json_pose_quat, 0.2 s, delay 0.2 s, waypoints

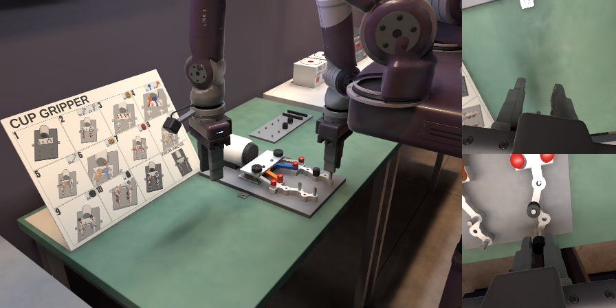R 212 22 72, 0 1 -100, 0 -100 -1, 17. L 375 289 131, 0 0 -100, -92 39 0, 37. Base. Camera -127 858 571, 54 -69 -47, -79 -61 -2
{"right": {"position": [0.212, 0.022, 0.072], "rotation": [0.003, -1.000, 0.002, -0.002], "gripper": 0.017}, "left": {"position": [0.375, 0.289, 0.131], "rotation": [0.001, 0.554, -0.833, -0.001], "gripper": 0.037}, "base": [0.000, 0.000, 0.000]}

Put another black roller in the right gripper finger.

{"right": {"position": [0.213, 0.021, 0.065], "gripper": 0.000}, "left": {"position": [0.374, 0.289, 0.131], "rotation": [0.000, 0.554, -0.832, -0.003]}}
